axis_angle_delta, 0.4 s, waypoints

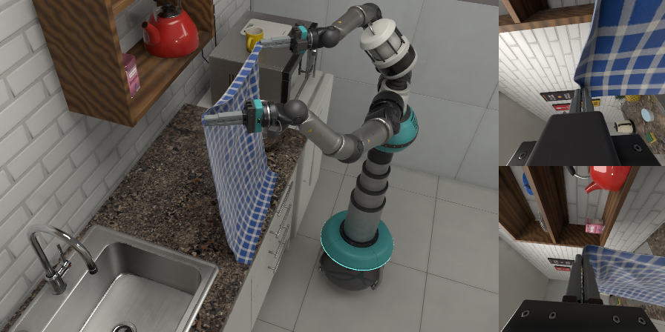R 433 281 1501, 79 61 5, 4 4 -100, 2. L 435 692 1499, 86 51 2, 1 1 -100, 2. Camera 8 1523 2241, 25 -67 -70, -93 -36 0

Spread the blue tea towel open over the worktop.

right position: 3.4 -0.3 -5.7; rotation: -0.35 0.12 -0.93 3.5; gripper: 0.0
left position: 3.0 -0.4 -5.7; rotation: 0.09 -0.26 -0.96 3.2; gripper: 0.0
